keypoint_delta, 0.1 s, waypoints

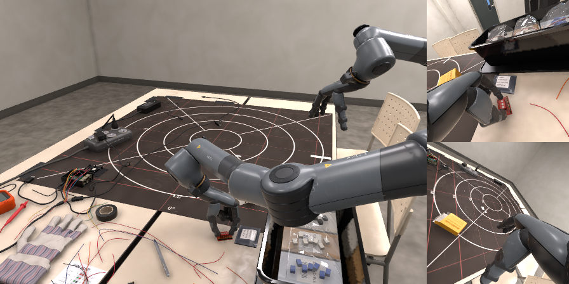R 339 344 904, 0 100 0, -45 0 89, 96, tips 17 -13 122, 29 106 124, 6 107 125, -18 107 121. L 30 604 723, 5 97 -24, -93 -4 -36, 11, tips 17 -26 123, 25 -64 125, 6 -44 69, -13 -40 61. Camera 619, 0 42 91, 100 0 0

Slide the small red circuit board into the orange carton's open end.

R500500500 L500492500510501504489500496t501496499i500505499m500500498r500499499
